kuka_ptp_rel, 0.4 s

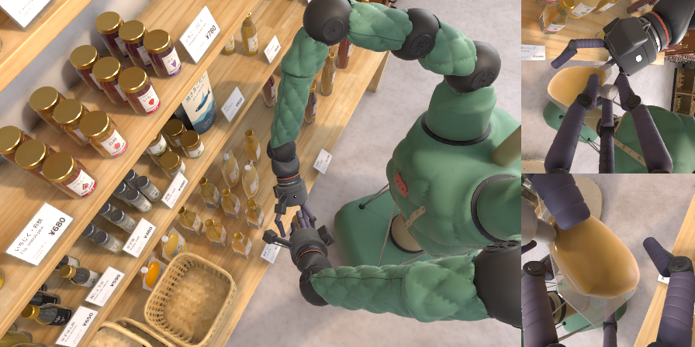R joints 7 54 4 106 58 35 28, 491 -2 726, 0 76 -64, 100 0 0, 91. L joints 2 41 8 102 42 45 138, 499 0 827, -10 -74 -66, -7 -66 75, 26. Torso joints 130. Camera 612 260 1749, -5 -42 -91, -96 26 -7

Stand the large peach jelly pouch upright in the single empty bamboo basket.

R: PTP_REL {A1 3.18, A2 -5.08, A3 -1.84, A4 2.47, A5 -7.03, A6 3.39, A7 5.03}
L: PTP_REL {A1 0.17, A2 0.13, A3 -0.02, A4 -0.31, A5 0.75, A6 -0.62, A7 0.45}
L: GRIP(0.3)
